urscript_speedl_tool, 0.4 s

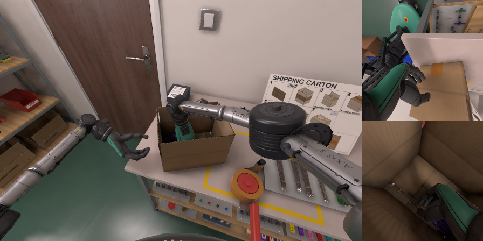R 38 572 447, 4 84 53, 30 50 -81, 11, tips 15 34 125, 21 61 125, 4 59 125, -12 56 122, -28 57 110. L -143 502 351, 99 3 16, -6 -84 54, 36, tips 15 -21 124, 21 -72 125, 4 -72 125, -12 -73 122, -28 -74 109. Base. Head 0 45. Camera 1431, 0 72 69, 100 0 0

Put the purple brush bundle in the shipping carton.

speedl(in_tool([-0.003, 0.005, 0.009, 0.00, 0.00, 0.00]), a=5) # right
rq_move(255) # right
set_thumb([0.000, 0.000, 0.000]) # right
set_index([0.000, 0.000, 0.000]) # right
set_middle([0.000, 0.000, 0.000]) # right
set_ring([0.000, 0.000, 0.000]) # right
set_little([0.000, 0.000, 0.000]) # right
speedl(in_tool([0.000, 0.000, 0.000, 0.00, 0.00, 0.00]), a=5) # left
rq_move(160) # left
set_thumb([0.000, 0.000, 0.000]) # left
set_index([0.000, 0.000, 0.000]) # left
set_middle([0.000, 0.000, 0.000]) # left
set_ring([0.000, 0.000, 0.000]) # left
set_little([0.000, 0.000, 0.000]) # left
set_base([0.000, 0.000, 0.000])
set_head([0.00, 0.00])
